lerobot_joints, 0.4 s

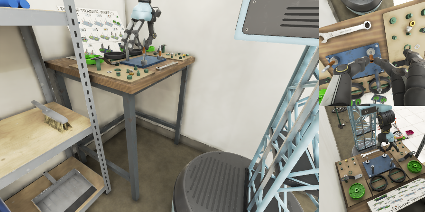R joints 24 33 16 122 -13 27 -69, 601 -91 906, 2 5 -100, 34 94 5, 9, tips 0 -18 175, 30 95 176, 0 14 178, -30 100 175. Torso joints 530. Base. Camera 146 586 1012, 40 -78 -49, -88 -48 3
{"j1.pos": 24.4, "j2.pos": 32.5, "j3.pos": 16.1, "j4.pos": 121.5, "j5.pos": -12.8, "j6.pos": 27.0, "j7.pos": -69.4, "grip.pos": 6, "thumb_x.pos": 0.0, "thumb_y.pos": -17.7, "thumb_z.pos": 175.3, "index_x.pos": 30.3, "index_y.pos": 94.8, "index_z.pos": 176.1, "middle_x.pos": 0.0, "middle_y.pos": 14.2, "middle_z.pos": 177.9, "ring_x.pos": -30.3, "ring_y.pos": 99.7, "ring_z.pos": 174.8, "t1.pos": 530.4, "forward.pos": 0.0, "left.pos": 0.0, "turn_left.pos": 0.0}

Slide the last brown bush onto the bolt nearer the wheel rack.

{"j1.pos": 24.1, "j2.pos": 33.2, "j3.pos": 15.8, "j4.pos": 121.6, "j5.pos": -13.1, "j6.pos": 26.2, "j7.pos": -69.1, "grip.pos": 0, "thumb_x.pos": 0.0, "thumb_y.pos": -9.9, "thumb_z.pos": 172.1, "index_x.pos": 30.3, "index_y.pos": 94.5, "index_z.pos": 176.2, "middle_x.pos": 0.0, "middle_y.pos": 1.0, "middle_z.pos": 172.7, "ring_x.pos": -30.3, "ring_y.pos": 99.4, "ring_z.pos": 174.9, "t1.pos": 530.4, "forward.pos": 0.0, "left.pos": 0.0, "turn_left.pos": 0.0}
